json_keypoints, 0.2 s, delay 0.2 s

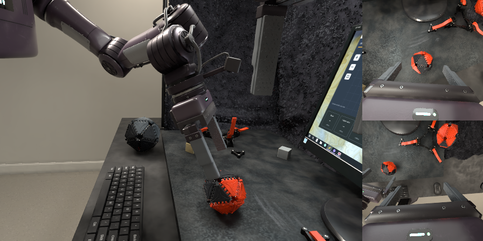R 515 -358 263, 0 0 -100, 0 -100 0, 110. L 524 -155 109, 41 -19 -89, -42 -91 0, 110. Camera 398 -507 286, 15 95 -29, 99 -15 4
{"right": {"points": [515.2, -358.0, 383.0, 515.0, -293.0, 263.0, 514.9, -423.0, 263.0]}, "left": {"points": [474.7, -131.7, 216.5, 496.3, -213.6, 109.4, 551.5, -95.8, 109.5]}}

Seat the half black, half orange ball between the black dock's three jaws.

{"right": {"points": [515.3, -357.7, 382.9, 515.1, -292.8, 262.9, 515.0, -422.8, 263.0]}, "left": {"points": [485.4, -135.5, 165.5, 508.6, -217.1, 58.5, 561.7, -98.4, 58.7]}}
